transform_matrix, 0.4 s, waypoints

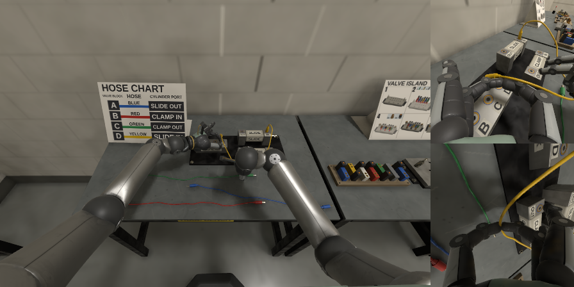R 579 -135 53, 46 -10 -88, 86 -18 47, 0, tips 0 -10 130, 23 77 145, 0 5 131, -23 78 145. L 716 -44 95, 45 -83 -33, -88 -48 1, 0, tips 0 8 130, 23 -86 142, 0 -5 133, -23 -86 142. Base. Camera 134 -2 722, 66 -2 -75, -3 -100 0
right matrix: 0.204 0.864 0.460 0.579 0.979 -0.179 -0.099 -0.135 -0.003 0.470 -0.882 0.053; gripper: 0.000; thumb: 0.000 -0.010 0.130; index: 0.023 0.077 0.145; middle: 0.000 0.005 0.131; ring: -0.023 0.078 0.145
left matrix: 0.168 -0.875 0.453 0.716 -0.282 -0.483 -0.829 -0.044 0.945 0.011 -0.328 0.095; gripper: 0.000; thumb: 0.000 0.008 0.130; index: 0.023 -0.086 0.142; middle: 0.000 -0.005 0.133; ring: -0.023 -0.086 0.142
base: 0.000 0.000 0.000

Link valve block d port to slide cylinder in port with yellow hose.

right matrix: 0.201 0.850 0.488 0.582 0.980 -0.176 -0.097 -0.138 0.003 0.497 -0.868 0.073; thumb: 0.000 -0.004 0.126; index: 0.023 0.078 0.145; middle: 0.000 -0.004 0.126
left thumb: 0.000 0.003 0.126; index: 0.023 -0.091 0.138; middle: 0.000 0.005 0.127; ring: -0.023 -0.091 0.138
